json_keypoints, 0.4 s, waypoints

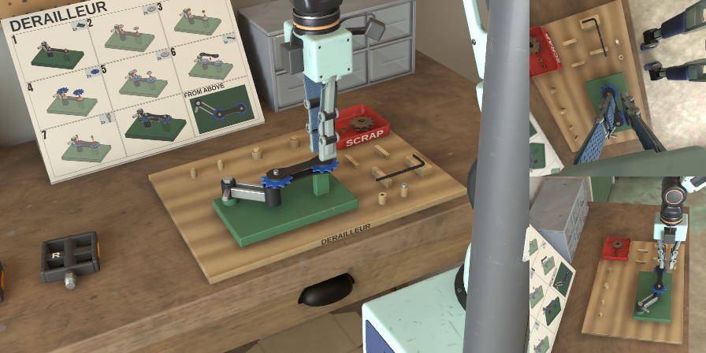R 420 46 1013, 1 0 -100, -100 0 -1, 17. Base. Camera -425 452 1555, 79 -29 -53, -40 -91 -9
{"arm": {"points": [419.4, 45.3, 1132.8, 438.2, 45.6, 1012.9, 401.7, 45.4, 1012.7]}, "base": [0.0, 0.0, 0.000]}

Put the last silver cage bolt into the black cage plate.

{"arm": {"points": [405.0, -13.7, 1123.9, 418.7, -0.8, 1004.0, 392.1, -26.0, 1003.8]}, "base": [0.0, -0.1, 0.000]}
